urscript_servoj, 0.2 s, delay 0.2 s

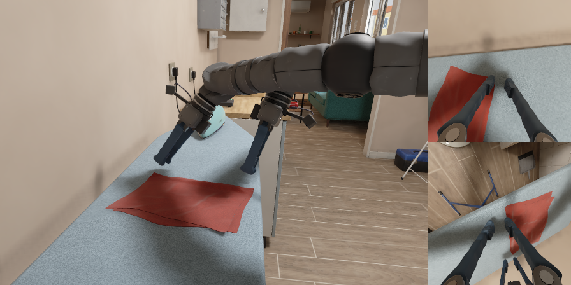R joints 80 28 -87 102 -134 80 -123, 567 2 926, 28 31 -91, 2 95 32, 25. L joints 87 -12 -110 30 -132 77 -153, 796 10 925, 55 24 -80, 1 -96 -28, 25. Camera 479 666 1223, 25 -91 -33, -96 -27 2
servoj([1.3957, 0.4866, -1.5225, 1.7767, -2.3333, 1.4045, -2.1493]) # right
rq_move(203) # right
servoj([1.5191, -0.2020, -1.9203, 0.5239, -2.3118, 1.3391, -2.6730]) # left
rq_move(204) # left

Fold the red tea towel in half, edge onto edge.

servoj([1.4042, 0.4639, -1.4459, 1.6834, -2.2297, 1.4832, -2.0346]) # right
servoj([1.5734, 0.1935, -1.7283, 0.9040, -2.1526, 1.3181, -2.5030]) # left
